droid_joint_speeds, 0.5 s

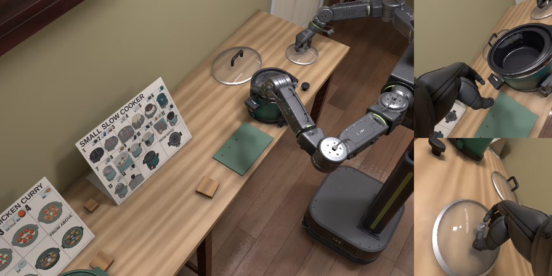R joints 75 50 -89 80 106 -47 -41, 581 -216 22, 0 0 -100, 50 87 0, 15, tips 15 20 90, 14 58 91, 5 37 62, -8 34 56, -18 33 50. L joints 84 79 -73 110 89 -64 7, 503 330 200, 0 -1 -100, -91 42 0, 22, tips 13 -15 105, 13 -63 105, 5 -36 62, -8 -34 55, -18 -33 50. Torso joints 732. Base. Camera 31 1332 1399, 36 -49 -80, -81 -59 0

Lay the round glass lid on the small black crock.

[0.00, 0.00, 0.00, -0.01, 0.00, 0.00, -0.01, 0.91, -0.001, 0.006, 0.000, 0.002, -0.012, 0.001, 0.000, 0.000, 0.000, 0.000, 0.000, 0.000, 0.000, 0.000, 0.000, 0.00, 0.00, 0.00, 0.00, 0.00, 0.00, 0.00, 0.73, 0.000, 0.000, 0.000, 0.000, 0.000, 0.000, 0.000, 0.000, 0.000, 0.000, 0.000, 0.000, 0.000, 0.000, 0.000, 0.000, 0.000, 0.000, 0.000]
